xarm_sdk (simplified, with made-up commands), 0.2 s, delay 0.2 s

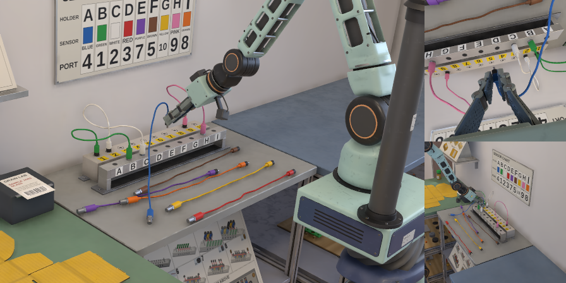R 595 35 169, 70 6 -72, -9 100 -1, 13. Base. Camera -614 1305 855, 59 -70 -39, -74 -67 9
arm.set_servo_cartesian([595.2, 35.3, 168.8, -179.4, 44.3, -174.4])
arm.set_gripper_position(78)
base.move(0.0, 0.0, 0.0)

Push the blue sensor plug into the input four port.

arm.set_servo_cartesian([666.4, 64.0, 139.0, -179.8, 44.5, -174.8])
arm.set_gripper_position(0)
base.move(-0.1, 0.0, 0.0)
